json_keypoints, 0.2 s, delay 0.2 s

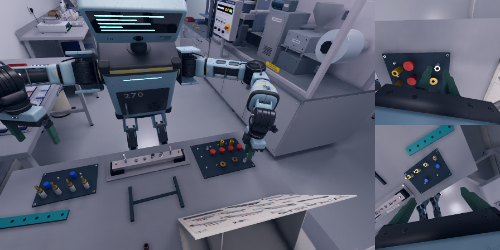R 386 -381 212, 1 0 -100, -35 -94 -1, 110. L 523 401 59, -1 0 -100, 97 -25 0, 28. Base. Camera 947 -57 657, -73 27 -63, 30 95 6
{"right": {"points": [385.1, -381.8, 332.1, 408.5, -320.5, 212.5, 363.0, -442.2, 211.8]}, "left": {"points": [523.5, 401.7, 178.9, 545.9, 395.2, 58.8, 499.8, 407.2, 59.0]}, "base": [0.0, 0.0, 0.000]}

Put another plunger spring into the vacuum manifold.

{"right": {"points": [384.9, -381.8, 332.1, 408.2, -320.5, 212.4, 362.8, -442.3, 211.8]}, "left": {"points": [523.1, 400.7, 174.8, 545.8, 394.4, 54.7, 499.6, 406.4, 54.9]}}
